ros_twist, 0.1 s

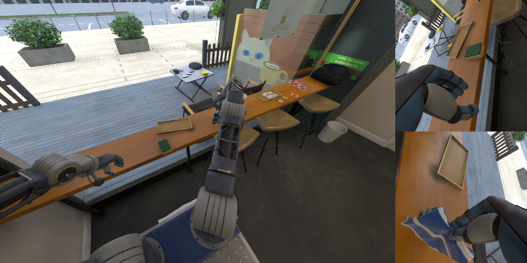R 745 -537 152, -5 -15 -99, 69 71 -14, 0, tips 11 32 106, 17 43 106, 4 43 106, -10 39 102. L 540 132 197, 0 0 -100, -75 67 0, 28, tips 12 -19 104, 18 -60 105, 3 -59 105, -10 -60 102. Head -28 46. Camera 133 -39 713, 61 -33 -72, -48 -88 0

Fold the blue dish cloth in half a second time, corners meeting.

right_twist: {linear: {x: 0.000, y: 0.000, z: 0.000}, angular: {x: 0.00, y: 0.00, z: 0.00}}
right_gripper: {position: 0.000}
right_thumb: {thumb_x: 0.000, thumb_y: 0.000, thumb_z: 0.000}
right_index: {index_x: 0.000, index_y: 0.000, index_z: 0.000}
right_middle: {middle_x: 0.000, middle_y: 0.000, middle_z: 0.000}
right_ring: {ring_x: 0.000, ring_y: 0.000, ring_z: 0.000}
left_twist: {linear: {x: 0.000, y: 0.000, z: 0.000}, angular: {x: 0.00, y: 0.00, z: 0.00}}
left_gripper: {position: 0.028}
left_thumb: {thumb_x: 0.000, thumb_y: 0.000, thumb_z: 0.000}
left_index: {index_x: 0.000, index_y: 0.000, index_z: 0.000}
left_middle: {middle_x: 0.000, middle_y: 0.000, middle_z: 0.000}
left_ring: {ring_x: 0.000, ring_y: 0.000, ring_z: 0.000}
head: {pan: 0.00, tilt: 0.00}
